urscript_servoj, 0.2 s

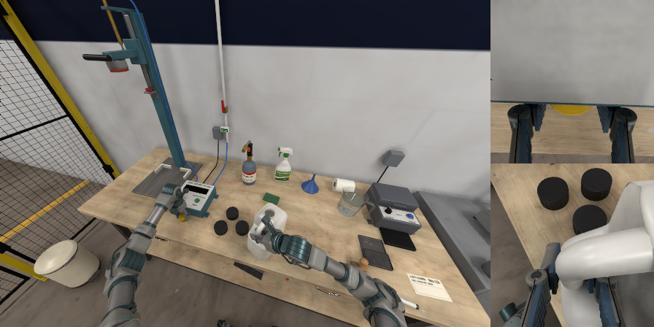R joints 47 37 -53 133 -136 72 28, 437 -8 1044, 50 60 -62, 77 -64 0, 22. L joints 55 39 -39 65 -126 99 -1, 580 404 900, 0 0 -100, -19 -98 1, 47. Torso joints 404. Base. Camera 84 10 1719, 77 6 -63, 8 -100 0
servoj([0.8285, 0.6372, -0.9164, 2.3283, -2.3694, 1.2536, 0.4819]) # right
rq_move(195) # right
servoj([0.9579, 0.6859, -0.6810, 1.1382, -2.1957, 1.7340, -0.0092]) # left
rq_move(130) # left
set_torso([0.404])
set_base([0.000, 0.000, 0.0000])

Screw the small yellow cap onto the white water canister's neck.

servoj([0.8246, 0.6401, -0.9121, 2.3245, -2.3603, 1.2507, 0.4867]) # right
rq_move(255) # right
servoj([0.9600, 0.6831, -0.6820, 1.1353, -2.1959, 1.7345, -0.0089]) # left
rq_move(226) # left
set_base([0.000, 0.000, 0.0001])
